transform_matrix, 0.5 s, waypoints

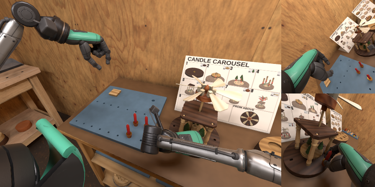R 435 89 60, 41 -4 -91, 56 -78 28, 4, tips 17 39 123, 24 60 126, 6 56 126, -10 43 56, -22 42 51. L 373 427 335, 25 -7 -97, -93 26 -26, 10, tips 15 -29 124, 15 -65 125, 7 -43 74, -10 -40 66, -22 -39 59. Base. Head 36 32. Camera 106 53 509, 64 50 -58, 59 -80 -5
right matrix: 0.719 0.563 0.407 0.435 0.629 -0.776 -0.039 0.089 0.294 0.284 -0.912 0.060; gripper: 0.004; thumb: 0.017 0.039 0.123; index: 0.024 0.060 0.126; middle: 0.006 0.056 0.126; ring: -0.010 0.043 0.056; little: -0.022 0.042 0.051
left matrix: -0.271 -0.930 0.250 0.373 -0.963 0.261 -0.070 0.427 0.000 -0.260 -0.966 0.335; gripper: 0.010; thumb: 0.015 -0.029 0.124; index: 0.015 -0.065 0.125; middle: 0.007 -0.043 0.074; ring: -0.010 -0.040 0.066; little: -0.022 -0.039 0.059
base: 0.000 0.000 0.000
head: 0.636 0.557

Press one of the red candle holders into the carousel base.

right matrix: 0.720 0.563 0.405 0.437 0.629 -0.776 -0.040 0.088 0.292 0.284 -0.913 0.060; gripper: 0.003; thumb: 0.016 0.037 0.124; index: 0.024 0.061 0.126
left matrix: -0.270 -0.930 0.249 0.375 -0.963 0.261 -0.071 0.427 0.001 -0.259 -0.966 0.335; index: 0.015 -0.064 0.125; middle: 0.006 -0.044 0.074; little: -0.021 -0.039 0.059
